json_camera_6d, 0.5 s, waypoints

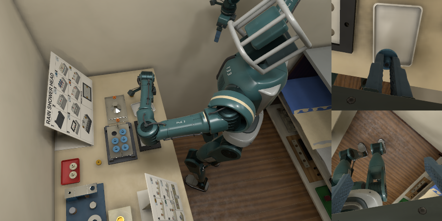R 280 -396 1253, -6 52 85, 46 -75 48, 110. L -101 -45 1326, -7 51 86, -21 -85 49, 12. Base. Camera 1195, 6 -52 -85
{"right": {"position": [0.280, -0.396, 1.253], "rotation": [-0.886, -0.421, 0.192, 0.459, -0.745, 0.484], "gripper": 0.110}, "left": {"position": [-0.101, -0.045, 1.326], "rotation": [-0.975, 0.152, -0.164, -0.214, -0.847, 0.486], "gripper": 0.012}, "base": [0.000, 0.000, 0.000]}

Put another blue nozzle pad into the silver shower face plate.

{"right": {"position": [0.279, -0.396, 1.254], "rotation": [-0.886, -0.421, 0.192, 0.459, -0.745, 0.484], "gripper": 0.110}, "left": {"position": [-0.169, -0.003, 1.260], "rotation": [-0.974, 0.151, -0.167, -0.215, -0.845, 0.489], "gripper": 0.008}, "base": [0.000, 0.000, 0.000]}
